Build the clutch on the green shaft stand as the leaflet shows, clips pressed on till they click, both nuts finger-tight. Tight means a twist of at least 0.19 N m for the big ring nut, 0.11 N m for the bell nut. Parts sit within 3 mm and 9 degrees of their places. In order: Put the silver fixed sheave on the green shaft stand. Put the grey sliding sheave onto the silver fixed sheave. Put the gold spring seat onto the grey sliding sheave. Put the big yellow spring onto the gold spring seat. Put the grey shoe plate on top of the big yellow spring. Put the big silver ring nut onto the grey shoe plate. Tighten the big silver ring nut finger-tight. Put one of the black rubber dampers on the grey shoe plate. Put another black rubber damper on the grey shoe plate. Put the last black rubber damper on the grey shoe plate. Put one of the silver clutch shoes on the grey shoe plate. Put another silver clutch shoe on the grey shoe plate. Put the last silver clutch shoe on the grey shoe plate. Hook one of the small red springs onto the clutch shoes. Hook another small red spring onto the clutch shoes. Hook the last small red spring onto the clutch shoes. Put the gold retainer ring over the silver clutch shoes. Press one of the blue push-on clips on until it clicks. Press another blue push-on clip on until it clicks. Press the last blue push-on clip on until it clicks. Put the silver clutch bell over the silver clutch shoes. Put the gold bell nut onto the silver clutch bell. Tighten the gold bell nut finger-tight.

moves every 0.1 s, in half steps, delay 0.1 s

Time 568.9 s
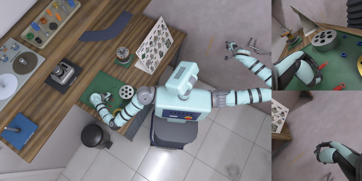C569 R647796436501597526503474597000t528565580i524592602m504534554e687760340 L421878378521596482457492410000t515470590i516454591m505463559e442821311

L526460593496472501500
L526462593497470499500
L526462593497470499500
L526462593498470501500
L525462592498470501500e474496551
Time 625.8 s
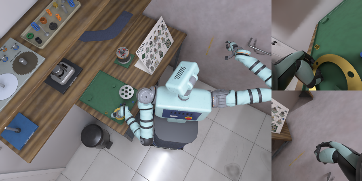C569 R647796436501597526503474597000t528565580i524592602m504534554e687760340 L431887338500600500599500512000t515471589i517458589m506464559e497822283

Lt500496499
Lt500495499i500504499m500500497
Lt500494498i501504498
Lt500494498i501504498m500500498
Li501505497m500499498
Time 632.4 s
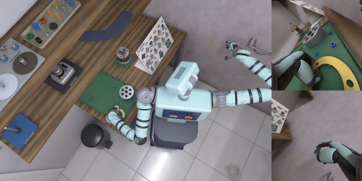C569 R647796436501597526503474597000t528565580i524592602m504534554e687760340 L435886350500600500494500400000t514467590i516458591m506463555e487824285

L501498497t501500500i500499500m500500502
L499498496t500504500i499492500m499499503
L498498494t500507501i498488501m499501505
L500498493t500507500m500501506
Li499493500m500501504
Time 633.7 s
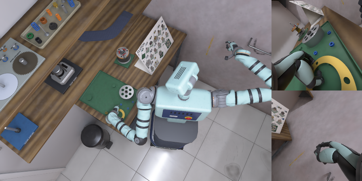C569 R647796436501597526503474596000t528565580i524592602m504534554e687760340 L435886349500600500494500400008t515475591i515446592m505464562e487823285

L502498499500524500500
L502498499500526500500e481498503
L502498499500526500500
L503498501499526498500
L504498502499526498500
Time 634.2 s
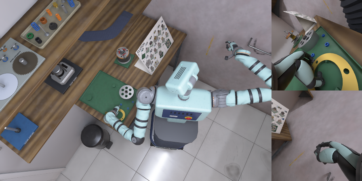C569 R647796436501597526503474597000t528565580i524592602m504534554e687760340 L436887348500600501470501405012t514478591i515443592m505464562e480822285

L504496502500526500500
L504496502500526500500i500501500
L503498501500526500500
L503498501500526500500
L501498502500522500500
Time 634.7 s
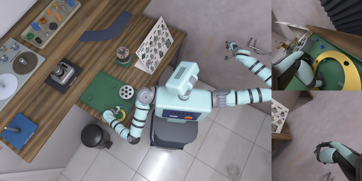C569 R647796436501597526503474597000t528565580i524592602m504534554e687760340 L437887349500600501447501415012t514478591i515443592m505464562e474820286

L501498502500512500500
hold
hold
L502498503t500497500i500503500
L503498505t500495500i500505500
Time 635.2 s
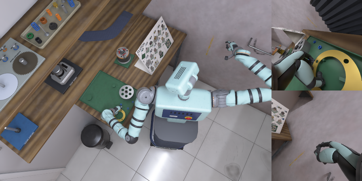C569 R647796436501597526503474597000t528565580i524592602m504534554e687760340 L438887349500600501440501420012t515478591i515443592m505464562e472820287

L503498505i500505500
L503498505i501506500
Lt500498500i501506500
Li501506500
Lt500498500i501506500
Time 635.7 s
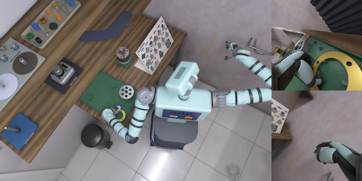C569 R647796436501597526503474597000t528565580i524592602m504534554e687760340 L438887350500600501441501420003t515473591i515451592m505464562e472820287

Lt500497499i501506499
Lt500496499i500504499
Lt500495500i500501500
hold
Lt500496500
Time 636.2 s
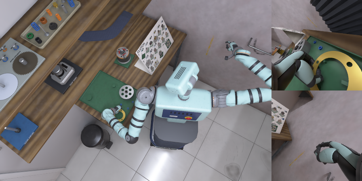C569 R647796436501597526503474597000t528565580i524592602m504534554e687760340 L438887350500600501441501420000t515469591i516457592m505464562e472820287

Lt500495500
Lt500499499i500502499
Lt500497497i500504497m500500499
Lm500500497
Li501504498
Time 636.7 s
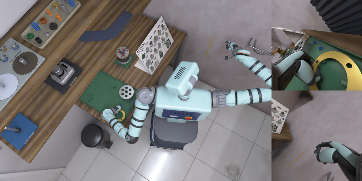C569 R647796436501597526503474597000t528565580i524592602m504534554e687760340 L438887350500600501441501420000t515467590i516457591m505464561e472820287

L500492500i501504498m500500497
L500486500497500499500m500500497
L500484500496500501500t500497499i500503499e497498499
L501486502491500501500m500500498e498502501
L501484502487500502500t501496498i501503498m500500498e492498503
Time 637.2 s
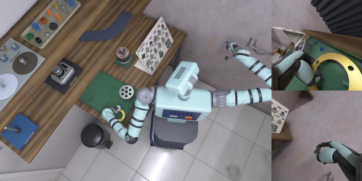C569 R647796436501597526503474597000t528565580i524592602m504534554e687760340 L438884350500600498441498420000t515467590i516458591m505463557e472820286

L498480501484500501500t501495498i501504498m500500498e488496503
L498480501483500499500m500499498e482492502
L500482500483500499500i500504497e481492503
L500482500483500499500t500494497i500505497m500499498e482490502
L500484500484500501500t501493496i501505496e482490502
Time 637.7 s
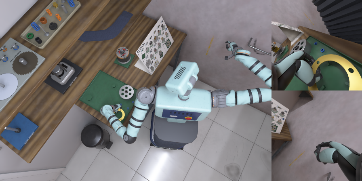C569 R647796436501597526503474596000t528565580i524592602m504534554e687760340 L438880349499598483441486421000t515467591i516459591m505462554e468818287

L500488500e489494502
L500494500497500499500
Li501505497
hold
hold
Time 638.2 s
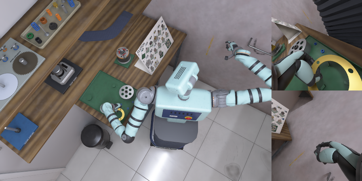C569 R647796436501597526503474597000t528565580i524592602m504534554e687760340 L438878349499597477441481422000t515467590i516459591m505462553e466817287

L491486518498500497500e482506512
L482474534498500494500e463508524
L476466543497500492500e451500528
L474464548496500491500
L473462549496500491500
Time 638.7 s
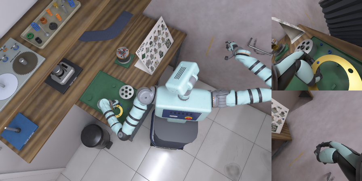C569 R647796436501597526503474597000t528565580i524592602m504534554e687760340 L434872358505597475439483422000t515467590i516459591m505462553e456817294

L474462548496500491500
L474462548497498492500
L476464547497498492500
L478466543497500492500
L479470538497500492500
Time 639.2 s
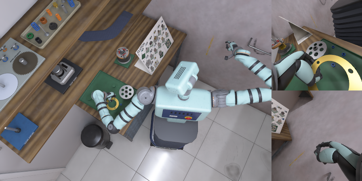C569 R647796436501597526503474597000t528565580i524592602m504534554e687760340 L427863371513595471438485423000t515467590i516459591m505462552e441810304

L488480522499500496500
L497492507
hold
hold
hold
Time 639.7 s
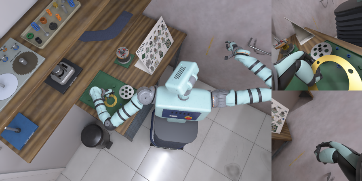C569 R647796436501597526503474597000t528565580i524592602m504534554e687760340 L426861374515595471438486423000t515467590i516459591m505462552e438808307

hold
L504478517
L507460536
L512452557
L516450578e463484553
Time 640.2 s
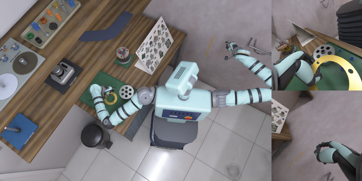C569 R647796436501597526503474596000t528565580i524592602m504534554e687760340 L427854381515595471438486423000t515467590i516459591m505462552e434804312

L516448588
L516450588
L516456578
L514466568
L514478572
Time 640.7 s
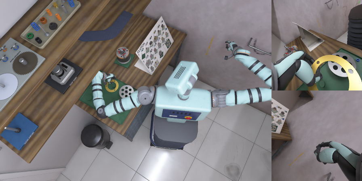C569 R647796436501597526503474597000t528565580i524592602m504534554e687760340 L432843403515594470438485423000t515467590i516459591m505462552e425798329

L516486585
L518490599
L521492606
L522492608
L521490606e504496603
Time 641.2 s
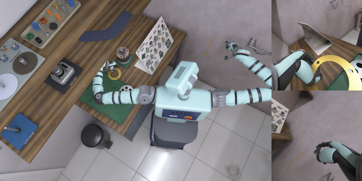C569 R647796436501597526503474597000t528565580i524592602m504534554e687760340 L437841430515594470438485423000t515467590i516459591m505462552e421794355

L519488605e513510602
L519490605503498501500e522522601
L519490605
L521492607
L522490608
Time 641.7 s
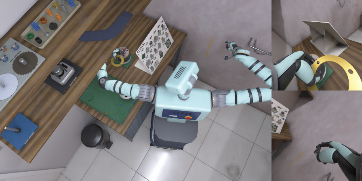C569 R647796436501597526503474597000t528565580i524592602m504534554e687760340 L441839457516594470438485423000t515467590i516459591m505462552e426797378

L523490607
L524492597501500502500
L521494585
L516504559
L513518534
